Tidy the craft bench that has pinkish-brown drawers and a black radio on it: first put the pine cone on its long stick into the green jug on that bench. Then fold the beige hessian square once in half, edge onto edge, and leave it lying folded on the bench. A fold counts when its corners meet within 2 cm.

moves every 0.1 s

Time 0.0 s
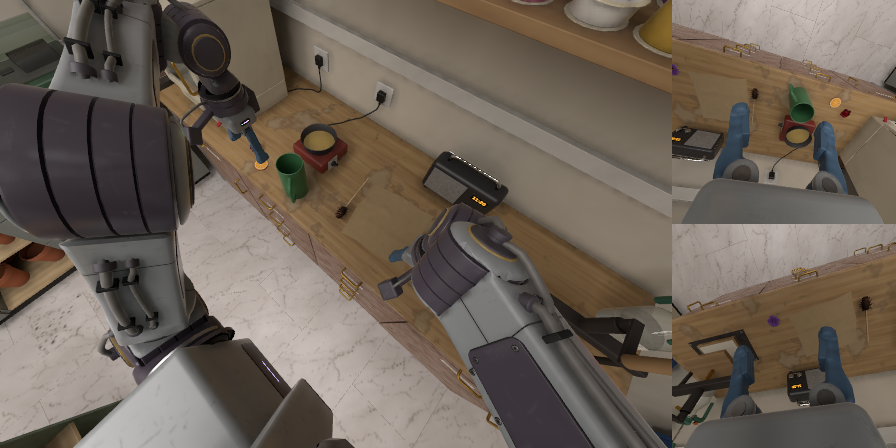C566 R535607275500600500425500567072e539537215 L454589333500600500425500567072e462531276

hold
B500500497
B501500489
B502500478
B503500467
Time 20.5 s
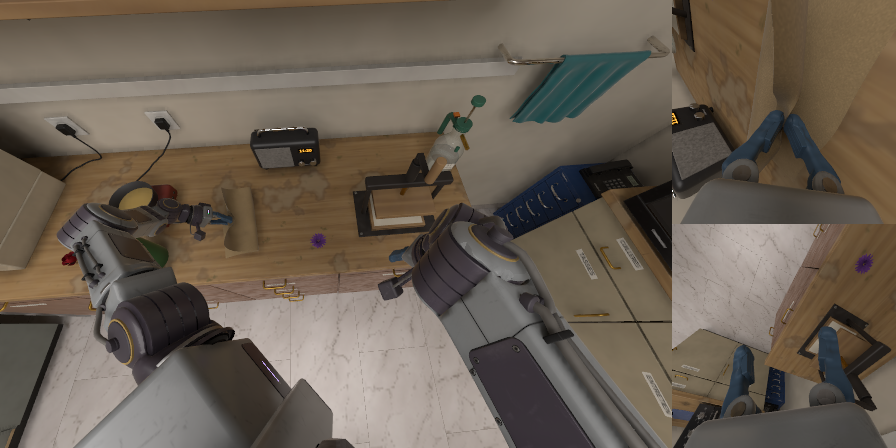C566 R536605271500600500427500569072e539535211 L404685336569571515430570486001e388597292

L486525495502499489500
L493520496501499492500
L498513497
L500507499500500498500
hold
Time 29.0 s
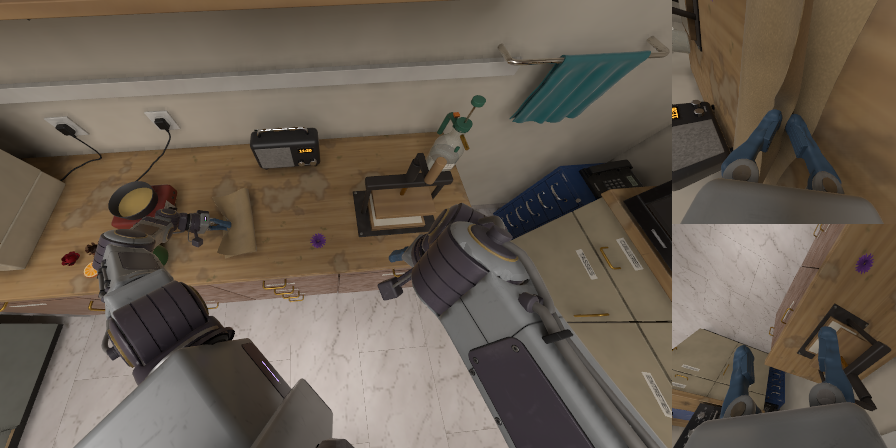C566 R536605271500600500427500569072e538535211 L401691335575564516437577486008e389612286

L488489498499500504500
L479478495498500509500
L473468494497500514510
L477463491497500517500
L488464486497501516500
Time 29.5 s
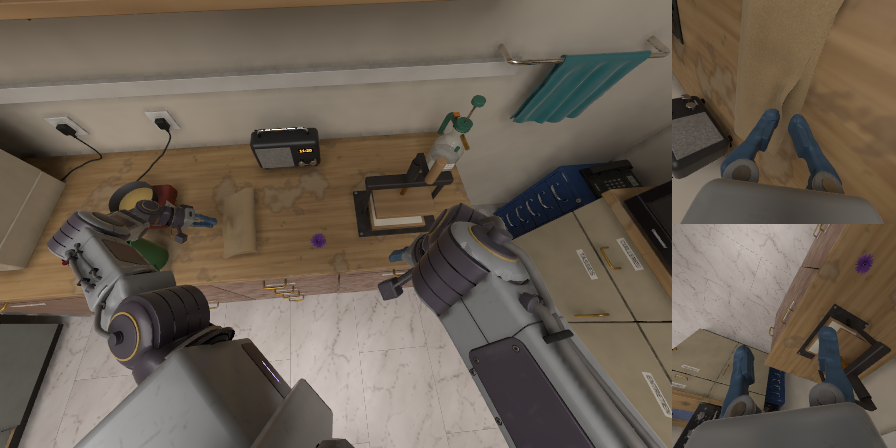C566 R536605271500600500427500569072e539535211 L391681333561578515423562484013e385597288

L505469478496501510524e537472549
L520473470495501503500e547481547
L522473469496500501524e544480539
L517472473498499503500e539475531
L515476474499499504521e533475522
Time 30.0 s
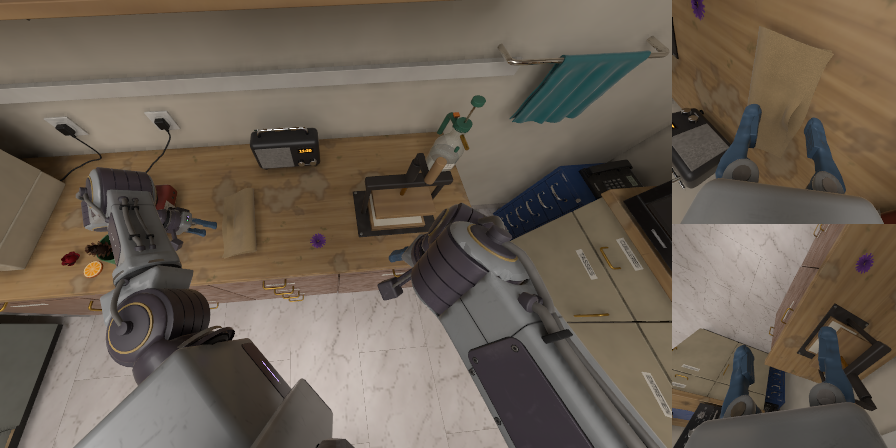C566 R536605271500600500427500569072e538535211 L396671322553584511418554482050e402587306

L516478473500499504500e527474515
L515481475500500504519e523475511
L514484478e516476506
L510489484499501502500e512483504
L506493490e505490501
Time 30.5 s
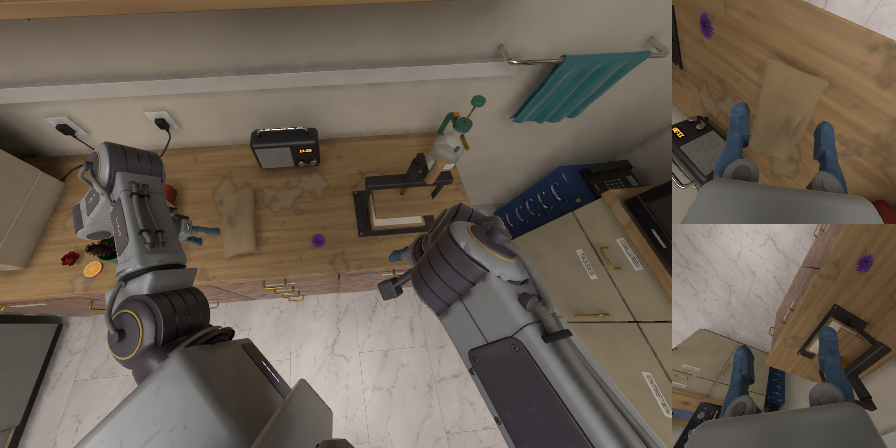C566 R536605271500600500427500569072e538535211 L402664313549587511415550482072e411578310

hold
L501499499
hold
hold
hold
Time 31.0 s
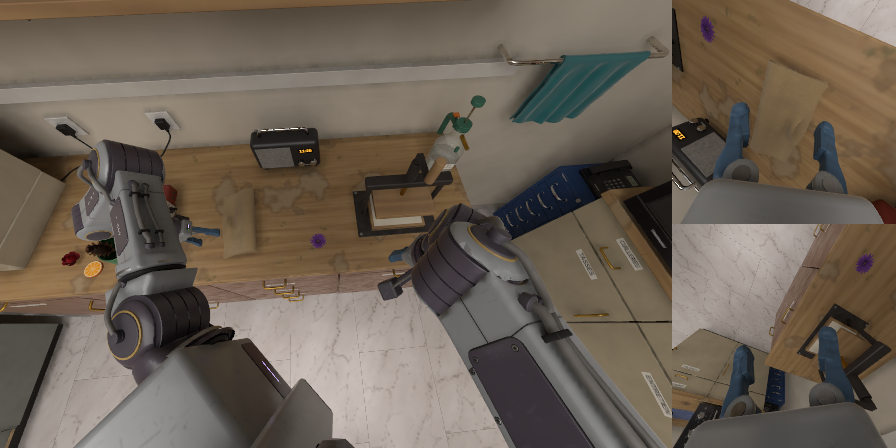C566 R538606272500600500426500567072e542536212 L403664310549587512416550480072e413577308

hold
hold
hold
hold
hold
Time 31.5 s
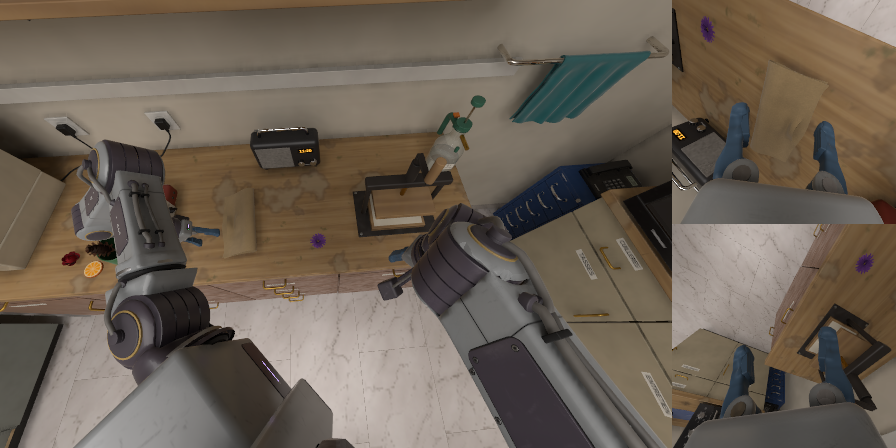C566 R538606272500600500426500567072e542536212 L403664310549587512416550480072e413577308

done
